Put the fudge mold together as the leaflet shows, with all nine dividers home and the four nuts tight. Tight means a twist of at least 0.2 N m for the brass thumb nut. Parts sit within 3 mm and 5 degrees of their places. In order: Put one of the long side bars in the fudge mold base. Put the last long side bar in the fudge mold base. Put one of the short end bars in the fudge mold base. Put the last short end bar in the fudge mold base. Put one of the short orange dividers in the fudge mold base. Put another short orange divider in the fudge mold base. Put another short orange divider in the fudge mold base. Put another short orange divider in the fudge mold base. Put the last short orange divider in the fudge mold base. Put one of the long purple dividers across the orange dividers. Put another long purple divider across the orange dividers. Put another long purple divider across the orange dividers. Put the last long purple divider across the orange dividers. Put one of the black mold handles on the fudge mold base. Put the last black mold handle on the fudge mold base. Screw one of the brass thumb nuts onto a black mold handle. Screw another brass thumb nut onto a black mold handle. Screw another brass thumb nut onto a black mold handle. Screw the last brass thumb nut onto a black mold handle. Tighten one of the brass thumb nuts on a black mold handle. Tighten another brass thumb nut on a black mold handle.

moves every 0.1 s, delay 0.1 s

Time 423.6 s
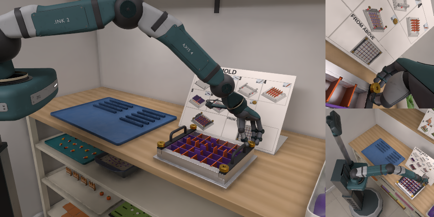C519 R575599449513596477587500549020t515528624i524563626m506563625e476493432

Rt503527490i498484494m499486493
Rt504530488i497482494m500485493
R500500500501501500500t505536484i496480492m500483492
R500500499504506502500t505537483i495479492m500482491
R500500499508511504500i495479491
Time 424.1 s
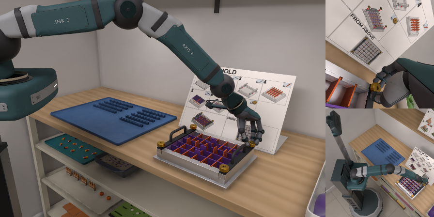C519 R575599449512597479589499546018t515529624i524562626m507562625e476494432

R501500499510514505500
R501500498510515504500
R500499497510515504500
R500499497511515503500t510537482i497480492
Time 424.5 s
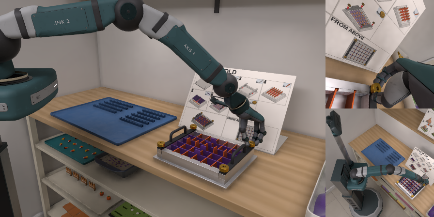C519 R575599449503600492596500527018t510529624i524561625m508563625e476495431

R500499497511516502500
R500499496510515502500
R500499497508511501500t514537483m497480491
R500499497505508500500
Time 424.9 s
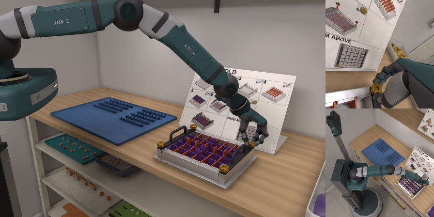C519 R575599449500600505600500508016t507531623i525560625m509564625e476494430

R500499497504506500500t517536483m496479490
R500499497504506501500
R500500497504506501500t518537482
R500499497504506500500
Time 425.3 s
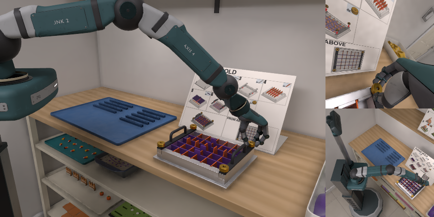C519 R575599449500599511600500500016t508531623i525560625m506564625e476494430

R500500499499499500500
R500500500t518537482i495480491
hold
hold
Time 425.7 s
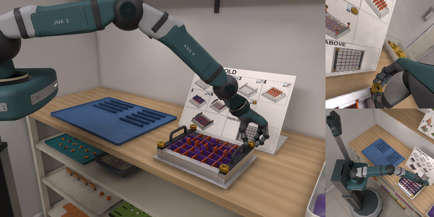C519 R575599449500600510600500501017t511530623i523561625m505564625e476494430

hold
Rt513528489i499485494m500486494
Rt504508498i500495499m500496499
Rt500499500i500501500m500501500
Rt500496500i499504500m500503500
R500500498t500494500i500506500m500505500
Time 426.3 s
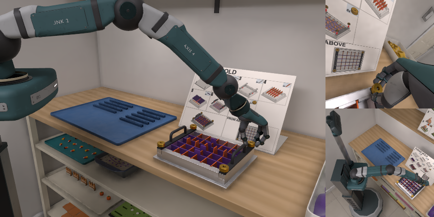C519 R575599449500600510600500501022t510528624i523563626m505566625e476494430

Rt503492500i500510499m500509500
Rt504495500m501507500
Rt504498501i500504500m501502501
Rm501498500
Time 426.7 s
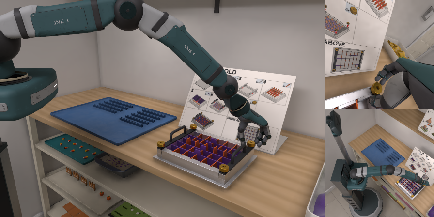C519 R575599449500599510600500501037t514521624i523572625m506573625e476494430

hold
R500498500
R500494500
R500488500
